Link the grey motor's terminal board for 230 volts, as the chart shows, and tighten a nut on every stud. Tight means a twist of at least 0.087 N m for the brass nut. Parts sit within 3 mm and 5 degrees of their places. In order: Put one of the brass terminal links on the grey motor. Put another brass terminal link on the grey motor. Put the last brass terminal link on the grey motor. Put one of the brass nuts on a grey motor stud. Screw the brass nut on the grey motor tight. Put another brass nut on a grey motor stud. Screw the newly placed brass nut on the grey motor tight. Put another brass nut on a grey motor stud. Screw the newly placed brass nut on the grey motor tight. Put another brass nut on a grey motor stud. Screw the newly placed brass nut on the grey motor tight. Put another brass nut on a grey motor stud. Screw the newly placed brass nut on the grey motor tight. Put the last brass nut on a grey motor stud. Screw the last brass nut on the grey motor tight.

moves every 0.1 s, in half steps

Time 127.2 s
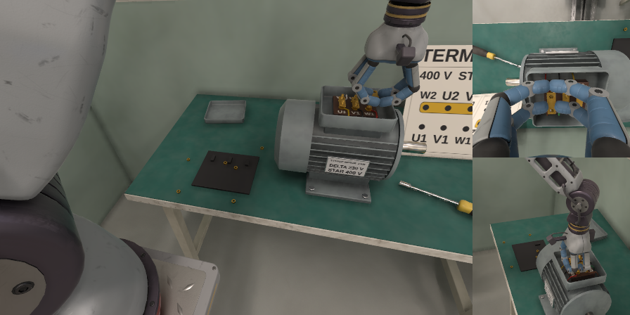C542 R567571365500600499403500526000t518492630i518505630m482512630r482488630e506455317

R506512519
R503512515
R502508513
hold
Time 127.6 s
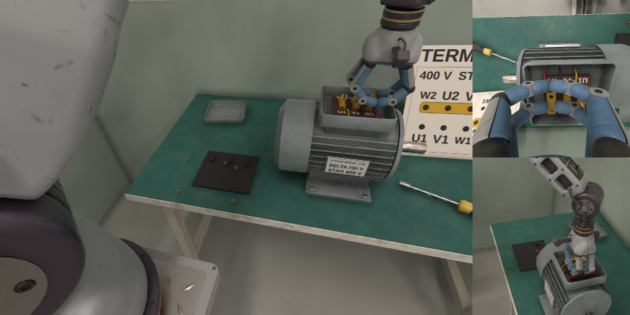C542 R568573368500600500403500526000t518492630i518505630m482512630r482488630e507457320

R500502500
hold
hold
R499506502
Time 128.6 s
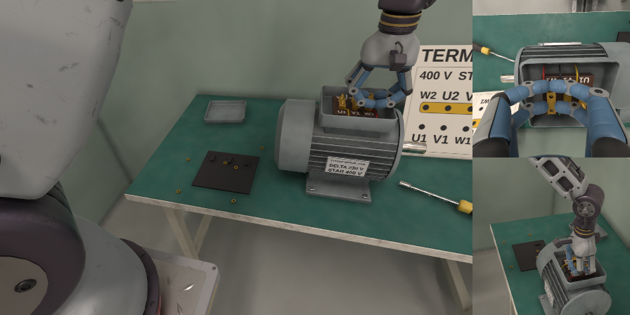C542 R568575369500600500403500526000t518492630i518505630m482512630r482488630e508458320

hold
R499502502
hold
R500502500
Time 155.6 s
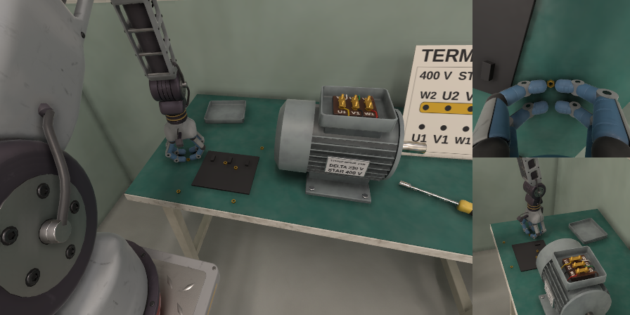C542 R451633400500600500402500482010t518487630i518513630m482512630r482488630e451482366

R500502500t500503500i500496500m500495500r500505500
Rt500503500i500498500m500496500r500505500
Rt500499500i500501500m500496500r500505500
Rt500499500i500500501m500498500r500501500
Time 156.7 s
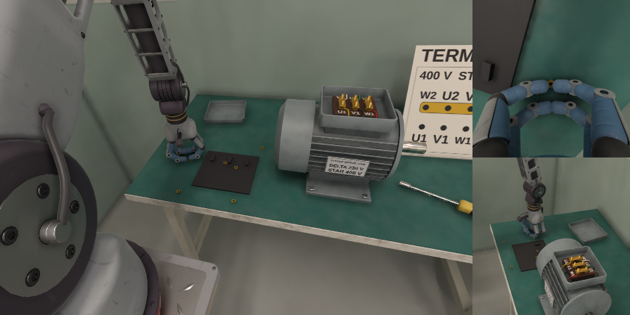C542 R451633400500600500402500482005t518489630i518510630m482507629r482494629e451482366

R500492500
R500488500
R500484500
R500482500
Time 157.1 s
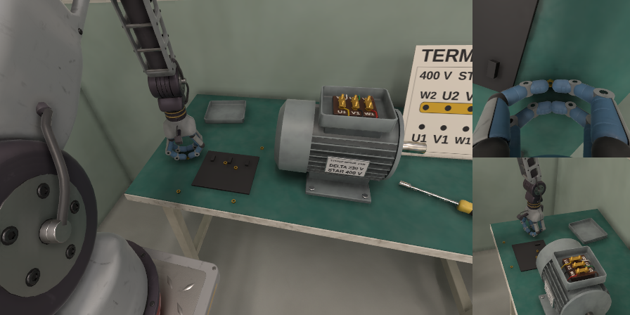C542 R451630400500600500402500482005t518489630i518510630m482507629r482494629e451480365

R500482500
R500482500
R500484500
R500490500
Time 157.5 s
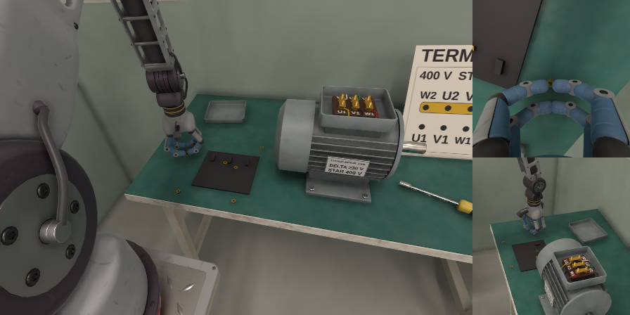C542 R451627400500600500402500482005t518489630i518510630m482507629r482494629e451477363

hold
hold
hold
R500496500
R500492500
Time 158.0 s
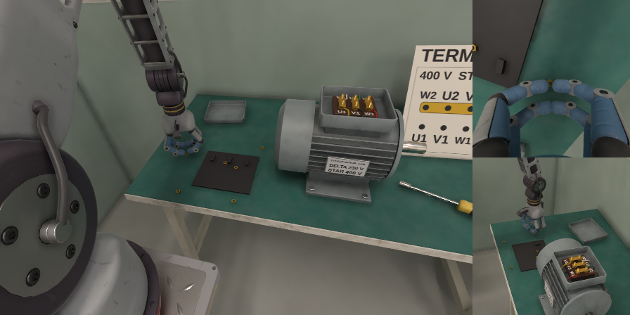C542 R451626400500600500402500482005t518489630i518510630m482507629r482494629e451477363

R503488499
R503486499500502500500
R504482497
R504478497500504500500
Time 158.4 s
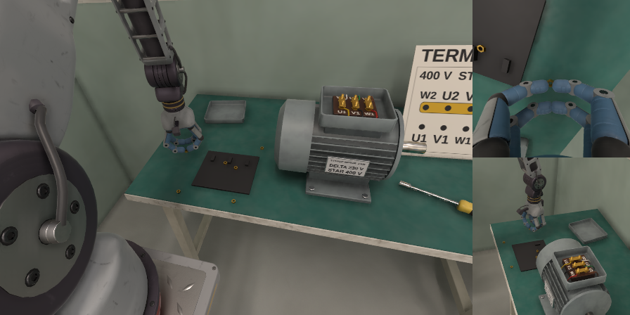C542 R452623400500600501401500483005t518489630i518510630m482507629r482494629e451474361

R505472498
R507468499498504499500
R506466501
R504466500500504500500
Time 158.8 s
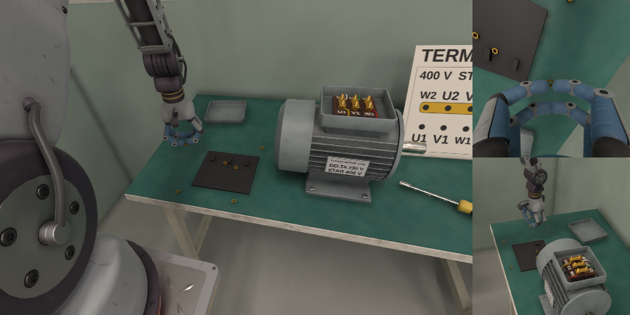C542 R453616400501600500401501486005t518489630i518510630m482507629r482494629e452469358

R503468499
R505468498500504500500
R505468498499504502500
R507468499499504502500
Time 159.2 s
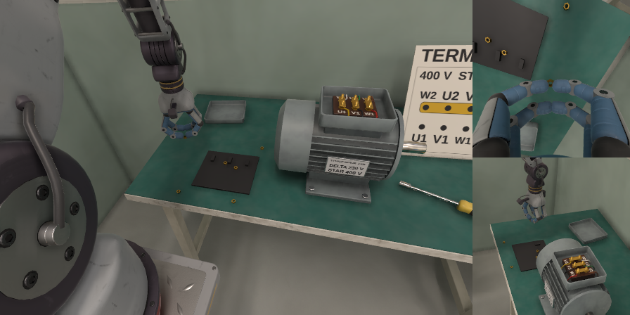C542 R454609399500600500401500489005t518489630i518510630m482507629r482494629e452464354

R507468499500504500500
R510468498500504500500
R510468498500504500500t500504498i500495498r500504498
R512468499498504499500
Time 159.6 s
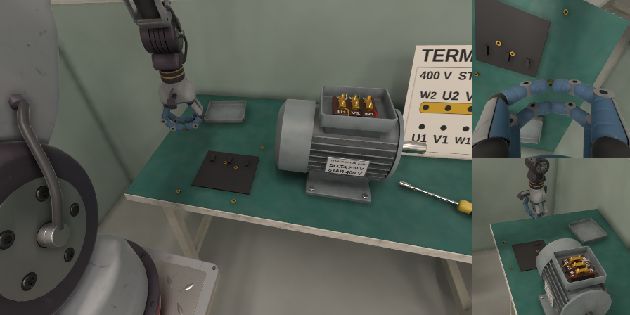C542 R456602399500600500400500492005t518489630i518510630m482507629r482494629e454460349

R513468498498504499500
R514470499500504500500
R515472497500504500500
R517472498500504500500
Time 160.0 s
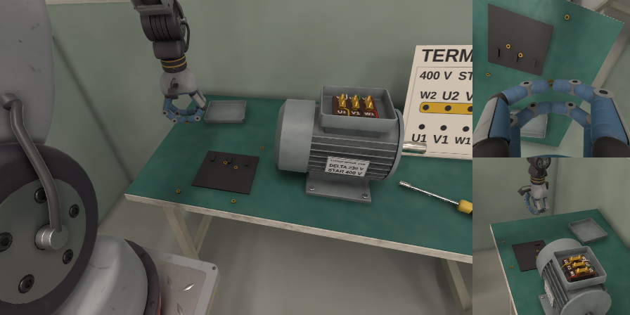C542 R459595398500600500400500495005t518490630i518510631m482507629r482494629e455456345

R517472498500504500500
R517472498500504500500
R520472497500504500500
R522474496500504500500
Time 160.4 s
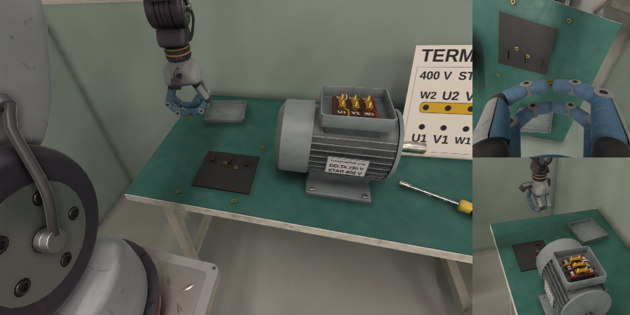C542 R463589398500600500400500498005t518490630i518510631m482507629r482494629e457452341

R522476498500504500500
R522476496500504500500
R523476494498504499500
R523478494500504500500
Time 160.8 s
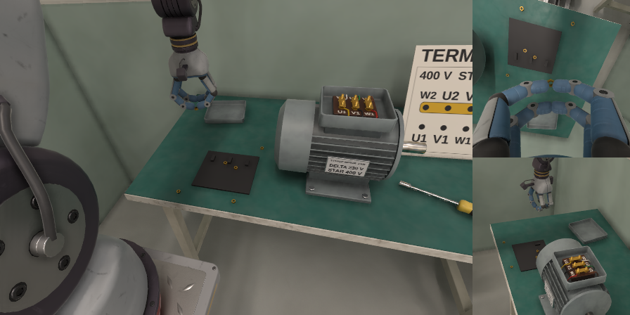C542 R468584397500600500400500501005t518490630i518510631m482507629r482494629e459449337

R523480494500504500500
R526480494500504500500
R526480494500504500500
R526480494500504500500
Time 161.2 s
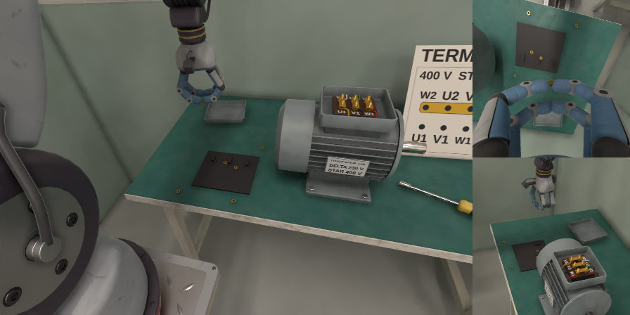C542 R474580395500600500400500504005t518490630i518510631m482507629r482494629e461447334

R528482495498504499500
R530484495498504499500
R530484495500504500500
R530484495500504500500
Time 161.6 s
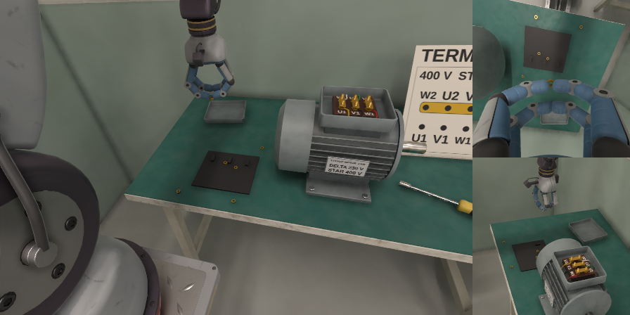C542 R480576394500600500400500507005t518490630i518510631m482507629r482494629e464446331

R528486495500504500500
R530486495500504500500
R530486495500504500500
R529486497500504500500
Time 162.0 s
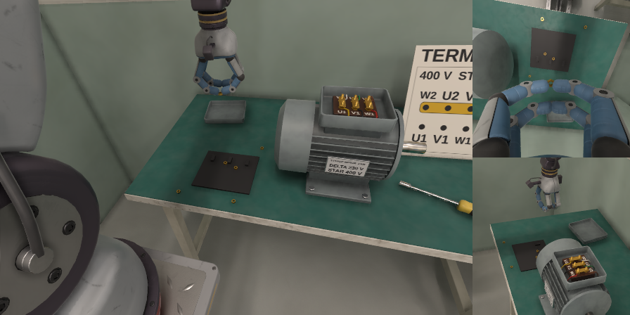C542 R486573393500600500401500510004t518490630i518510631m482507629r482494629e466445329

R530486495500504500500
R528486495500504500500
R528486495500504500500
R529484497499504497500
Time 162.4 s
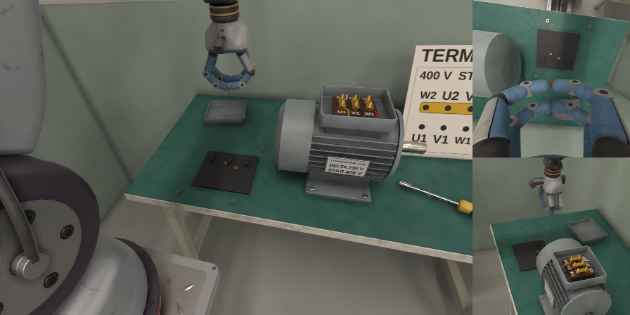C542 R493570392500600500401500513004t518490630i518510631m482507629r482494629e469444327

R530484495499504497500
R528484495500504500500
R526486494
R522488496500502500500
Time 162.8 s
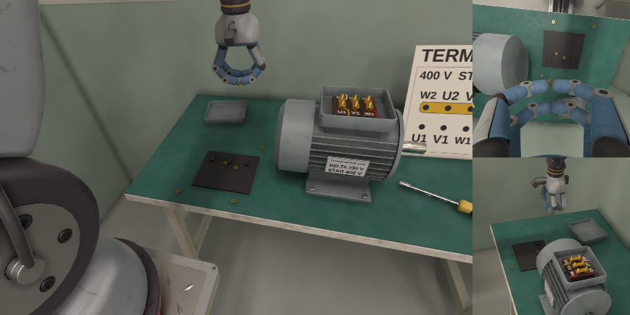C542 R498567391500600500401500515004t518490630i518510631m482507629r482494629e471443325

R520490497500504500500
R517494498
R513496498
R508496498
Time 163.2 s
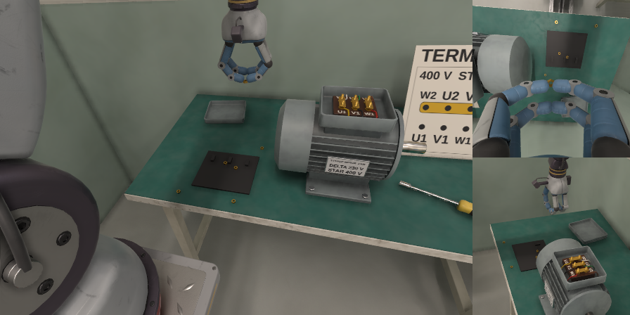C542 R502565391500600500401500517004t518490630i518510631m482507629r482494629e472443324

hold
hold
hold
R504500500
R509500500500502500500
